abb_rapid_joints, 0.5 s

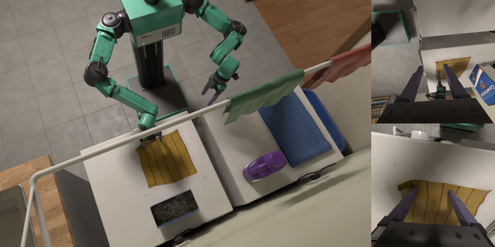R joints 92 41 -116 87 86 -59 46, 557 -213 865, 14 1 -99, -4 100 0, 79. L joints 66 40 -49 106 86 -97 -31, 501 94 1058, 9 -37 -92, 100 3 8, 53. Torso joints 787. Camera 948 -281 2245, -29 18 -94, 40 92 6
T_ROB_R: MoveAbsJ [91.7,40.5,-115.8,86.8,86.3,-59.5,46.1], vmax, fine, tool0;
T_ROB_R: g_MoveTo 79.3;
T_ROB_L: MoveAbsJ [66.5,40.4,-48.6,105.8,86.0,-97.4,-30.7], vmax, fine, tool0;
T_ROB_L: g_MoveTo 53.0;
Set_torso [787.5];

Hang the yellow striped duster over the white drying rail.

T_ROB_R: MoveAbsJ [92.3,43.2,-116.2,93.3,85.2,-61.3,51.6], vmax, fine, tool0;
T_ROB_L: MoveAbsJ [66.6,40.4,-48.6,105.8,85.9,-97.4,-30.7], vmax, fine, tool0;
